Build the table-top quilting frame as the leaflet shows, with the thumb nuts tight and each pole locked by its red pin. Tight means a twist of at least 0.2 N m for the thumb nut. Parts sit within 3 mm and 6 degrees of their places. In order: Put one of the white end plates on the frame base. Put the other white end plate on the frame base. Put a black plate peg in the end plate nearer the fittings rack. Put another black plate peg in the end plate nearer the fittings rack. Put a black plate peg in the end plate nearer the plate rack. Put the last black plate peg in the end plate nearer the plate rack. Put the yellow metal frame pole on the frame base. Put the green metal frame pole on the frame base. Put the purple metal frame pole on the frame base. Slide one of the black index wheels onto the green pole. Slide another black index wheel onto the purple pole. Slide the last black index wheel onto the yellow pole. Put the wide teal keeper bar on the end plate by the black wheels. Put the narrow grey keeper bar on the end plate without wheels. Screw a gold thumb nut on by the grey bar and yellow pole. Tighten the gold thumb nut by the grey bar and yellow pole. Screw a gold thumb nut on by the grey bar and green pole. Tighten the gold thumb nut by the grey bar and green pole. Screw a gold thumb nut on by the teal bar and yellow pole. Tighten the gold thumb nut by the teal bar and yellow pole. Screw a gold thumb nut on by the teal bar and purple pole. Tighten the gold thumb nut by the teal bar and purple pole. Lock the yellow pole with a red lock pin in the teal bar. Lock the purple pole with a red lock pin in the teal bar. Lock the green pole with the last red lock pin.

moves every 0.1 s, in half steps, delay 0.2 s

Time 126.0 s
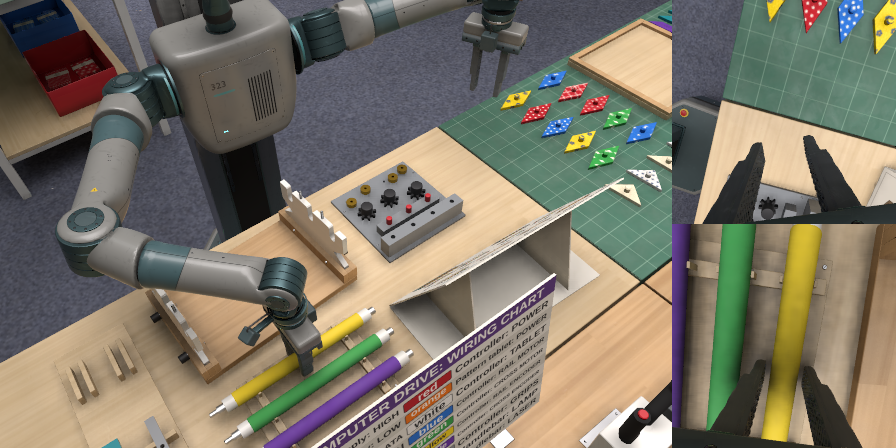C549 R465757383500600500443500583028e383683406 L575712531500600500586500448045e580683606

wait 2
R496484501
R496470501
R497454503
R497448503
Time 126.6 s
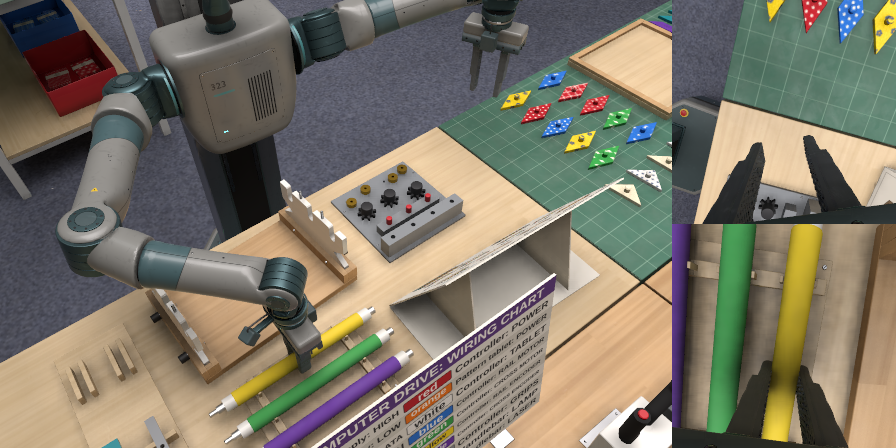C549 R465756383500600500443500582027e383683406 L575712531500600500586500448045e580683606

R497442503
R497442503
R497436505
R496432507
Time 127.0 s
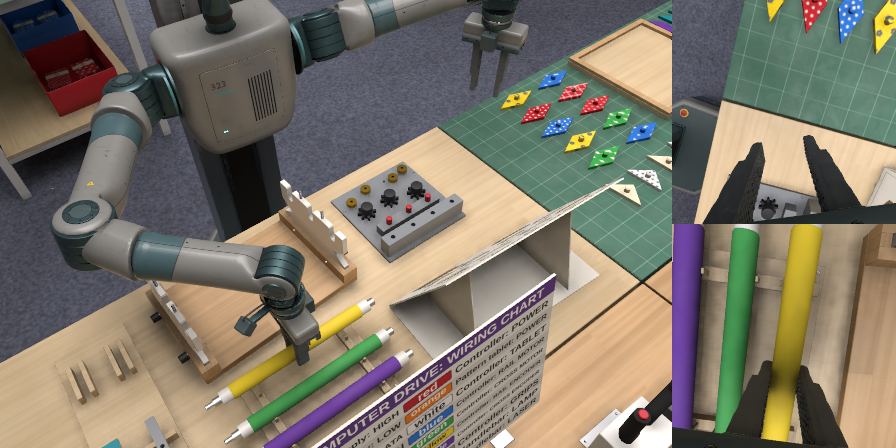C549 R465748383500600500444500583027e383679406 L575712531500600500586500448045e580683606

R494418510500498500500e502454508
R490404511
R489394513500496500500
R488390518
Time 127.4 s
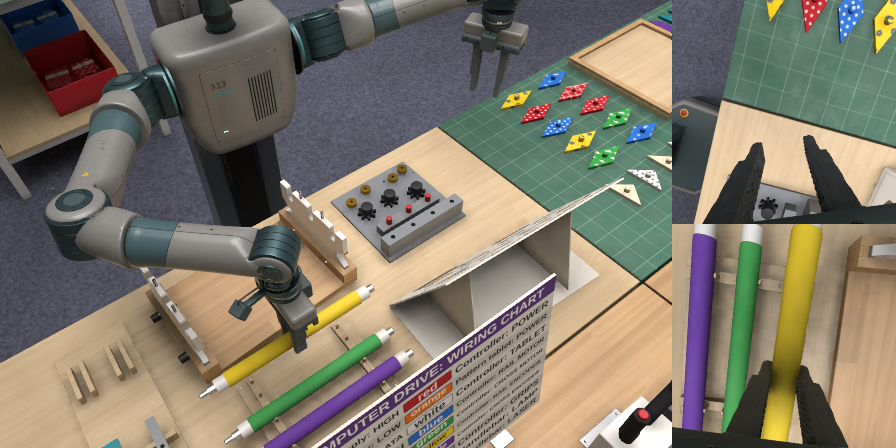C549 R465736384500600500443500582027e383673407 L575712530500600500586500448045e580683606

R484398527
R478414541499498502500
R464444561499496502500
R454470578499496504500
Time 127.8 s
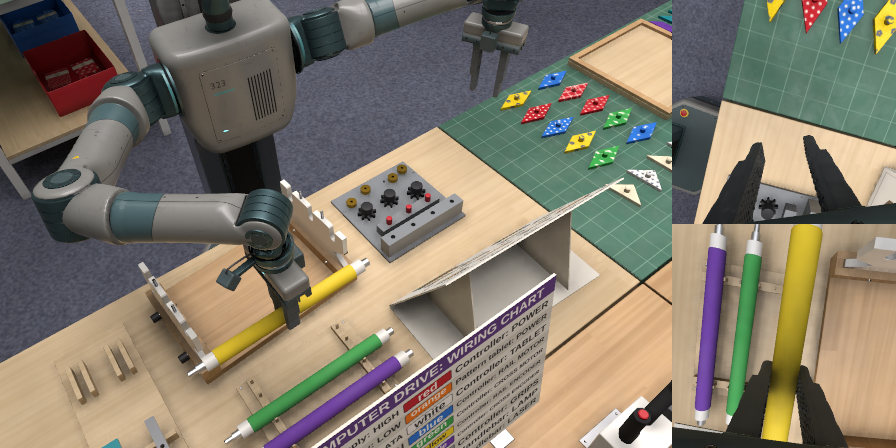C549 R463719387500600500442500581027e382664409 L575712531500600500586500448045e580682606

R449490590499496504500
R449500590499496504500
R455504582
R464508567501496502500
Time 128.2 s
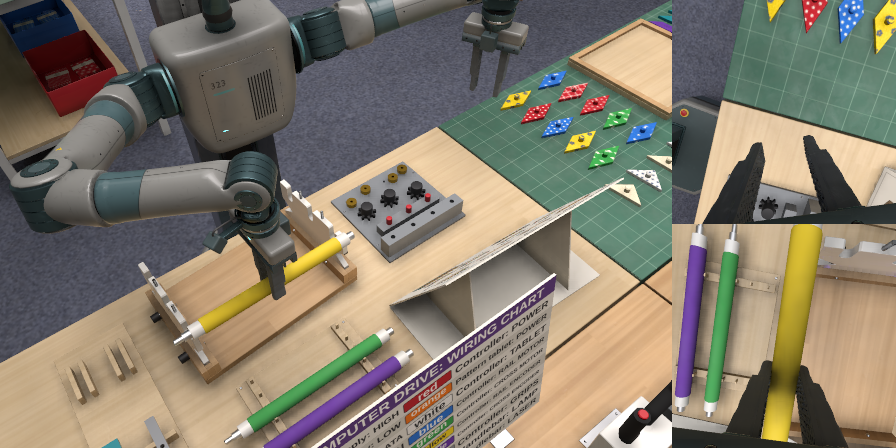C549 R456714400498600498440501580027e375659410 L575712531500600500586500448045e580682606

R473510548
R482516534
R487520522
R491524513e496506499
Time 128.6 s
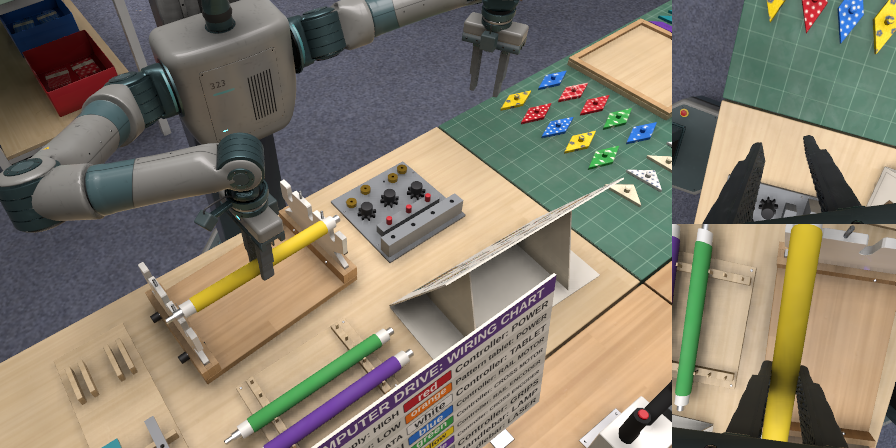C549 R451716410497600497439500579027e369659411 L575712531500600500586500448045e580682606

R494524508
R497520503
R497514503
hold
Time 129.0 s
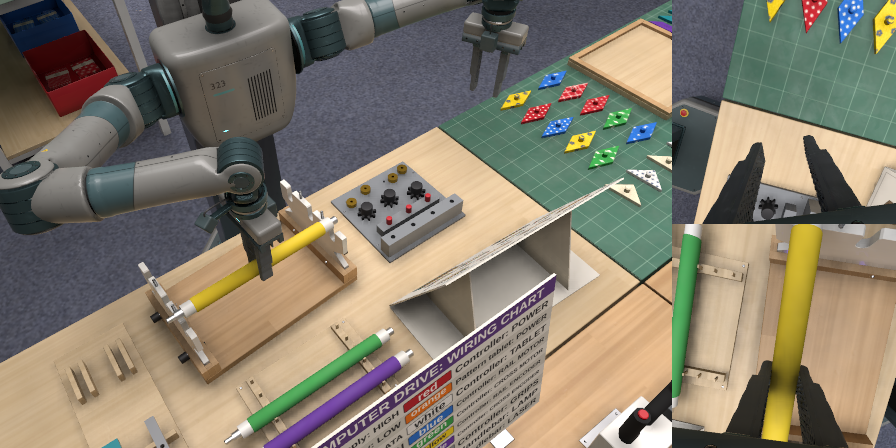C549 R450720412497600498439500579027e367660411 L575712531500600500586500448045e580682606

hold
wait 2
R498504501
R498512501
R499516502
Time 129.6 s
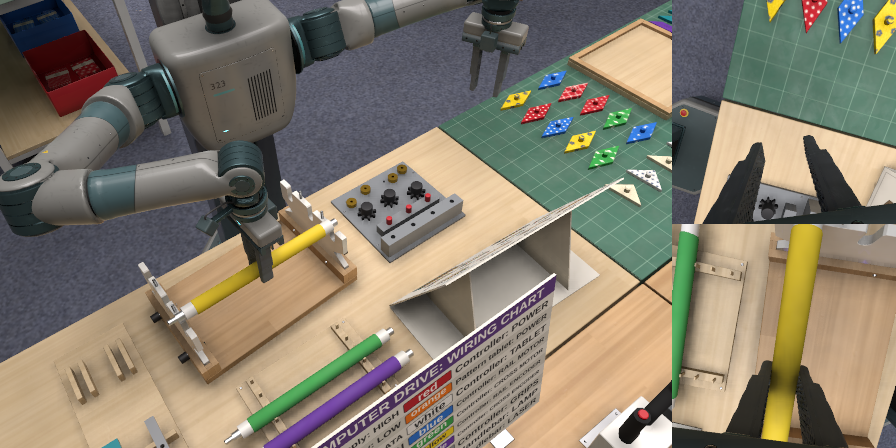C549 R450722412497600498439500579027e367661410 L575712531500600500586500448045e580682606

R497516503
R499512502
R499510502
R499508502501500498500
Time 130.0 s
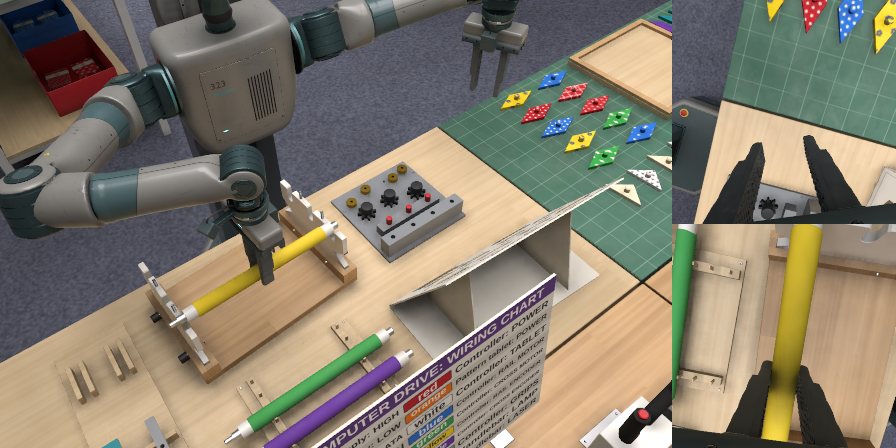C549 R450724413497600498438500579027e367662410 L575712531500600500586500448045e580682606

R499508502503500495500
R499508502503500495500
R499508502503500495500
hold
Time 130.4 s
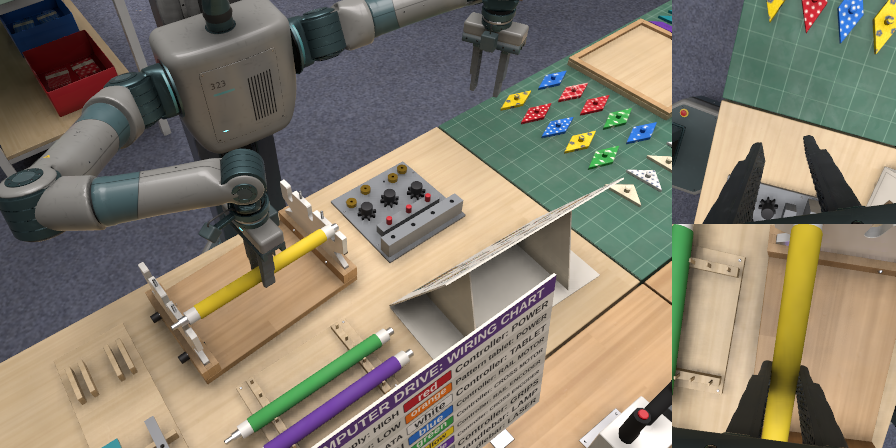C549 R450726413498600498439500579027e367663410 L575712531500600500586500448045e580682606

R498502501501500498500
hold
hold
hold
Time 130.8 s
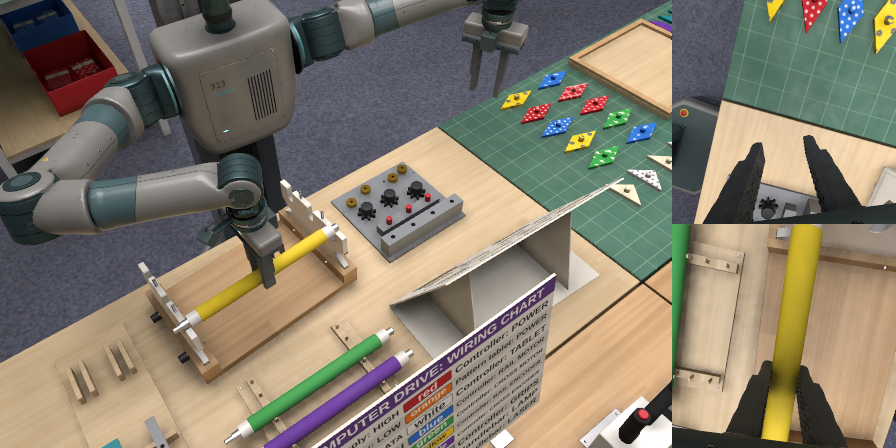C549 R450727413500600500438500579027e366665409 L575712531500600500586500448045e580682606

R496506501
R497516503
R497524503
R498524501
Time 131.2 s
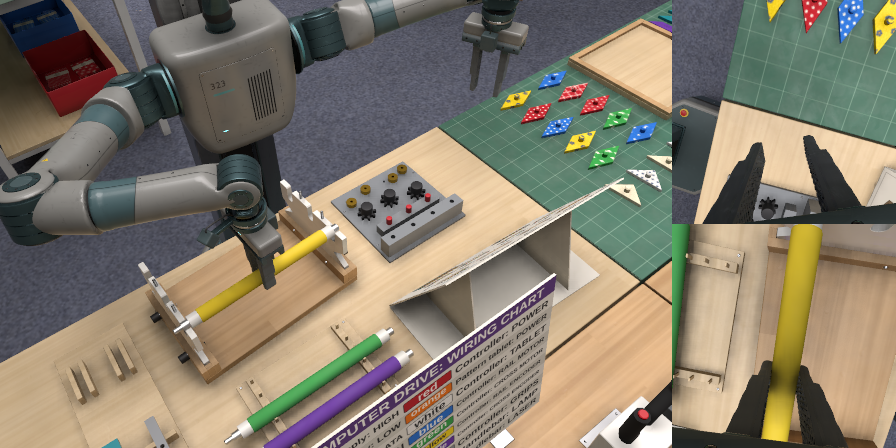C549 R450728413500600500438500579027e365665409 L575712531500600500586500448045e580682606

R498522501
R498518501
R499516502
R498512501
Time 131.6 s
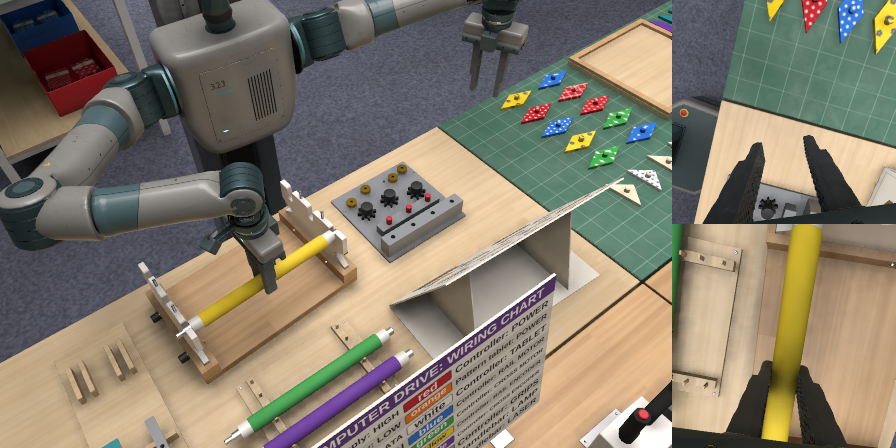C549 R450732413500600500438500579027e365667409 L575712531500600500586500448045e580682606

hold
R496502501
hold
hold
R496504501500500500517
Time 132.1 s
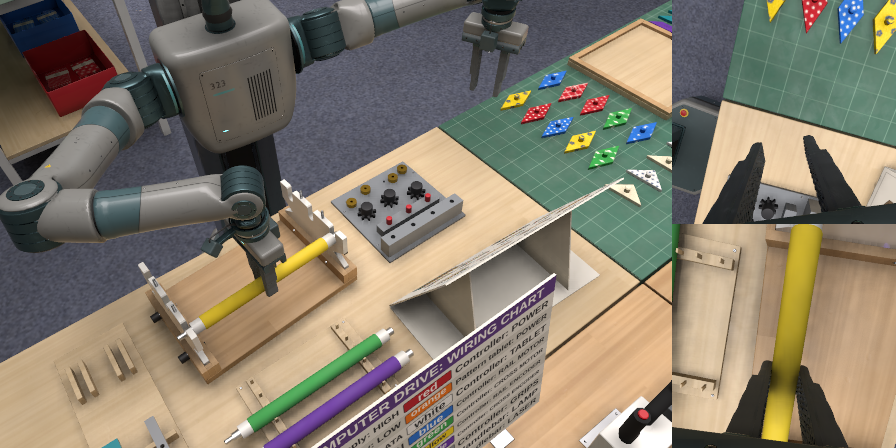C549 R450734413500600500439500579027e365668408 L575712531500600500586500448045e580682606

hold
hold
hold
hold
hold
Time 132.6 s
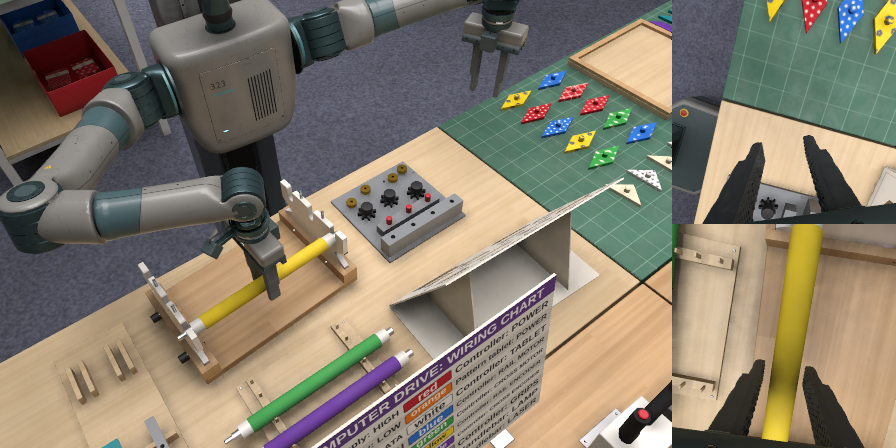C549 R450735413500600500439500579044e365669408 L575712531500600500586500448045e580682606

R497484503
R497466503
R498442501
R499424498
R504416491
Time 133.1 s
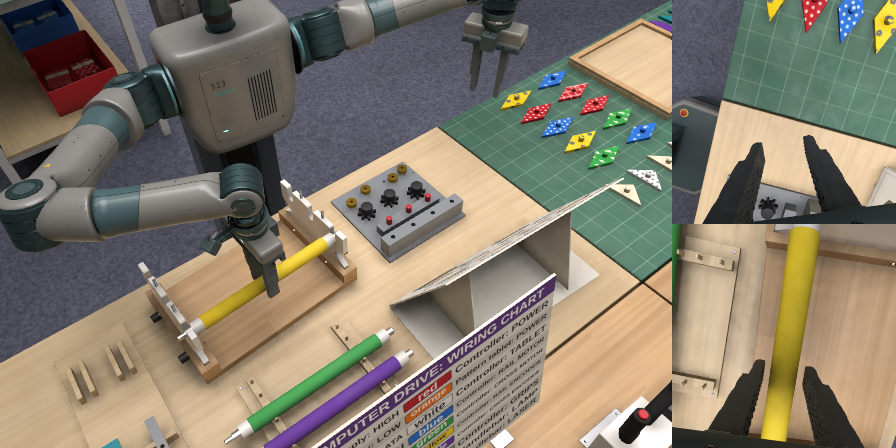C549 R450732413500600500439500579044e365668408 L575712530500600500586500448045e580682606

R509420477
R523446453500502500500
R539474428500504500500
R549498409500506500500
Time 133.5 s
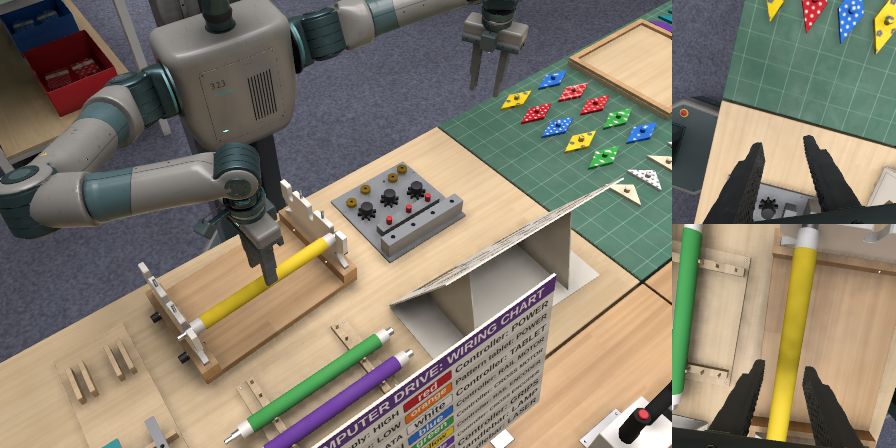C549 R451719411500600500439500579044e366662410 L575712531500600500586500448045e580682606

R555510401500506500500
R554512397500506500500
R552514400498506499500
R548526407
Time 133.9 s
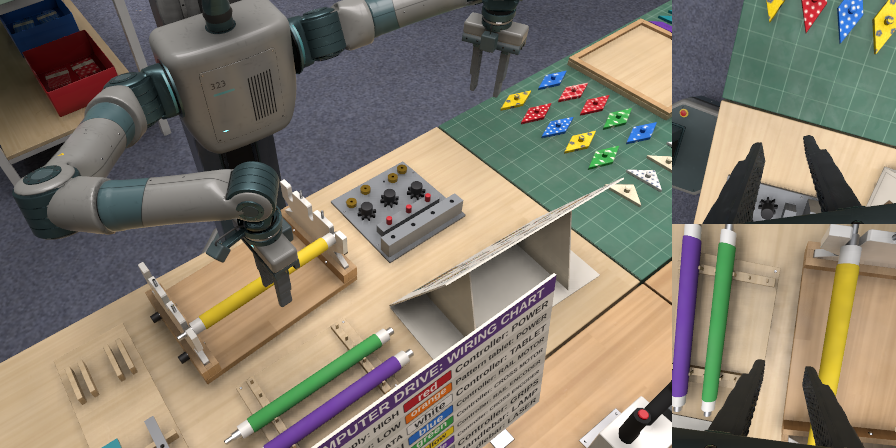C549 R460718396500600501441499581044e375662410 L575712530500600500586500448045e580682606

R541544419496504499500
R534566433
R527584443
R520590451
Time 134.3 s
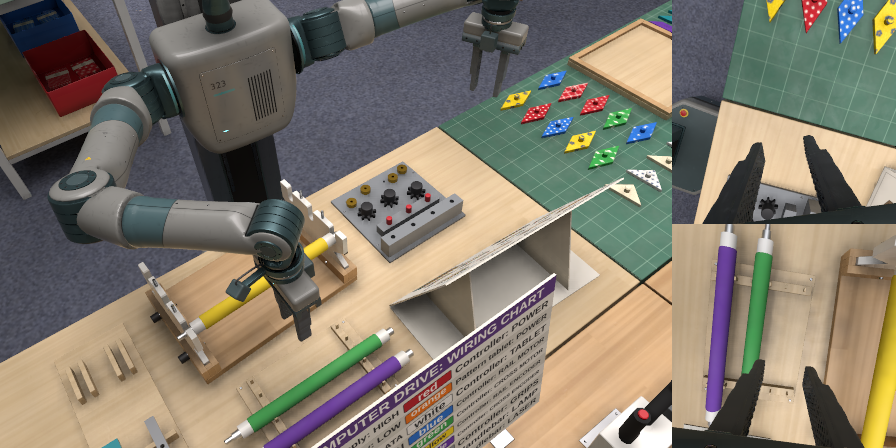C549 R468723381500600501443499582044e387665410 L575712531500600500586500448045e580682606

R516588457
R512580466
R508570475498500499503
R505562486
